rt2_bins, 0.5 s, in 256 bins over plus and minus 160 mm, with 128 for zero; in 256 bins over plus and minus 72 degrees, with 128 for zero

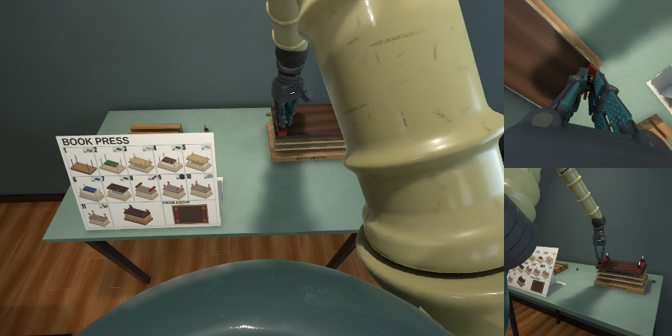R 712 -278 186, 0 0 -100, -26 97 0, 14. Head -14 52. Camera 123 -19 722, 60 -15 -78, -25 -97 0

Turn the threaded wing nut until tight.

0 128 128 128 129 128 128 133 128 128
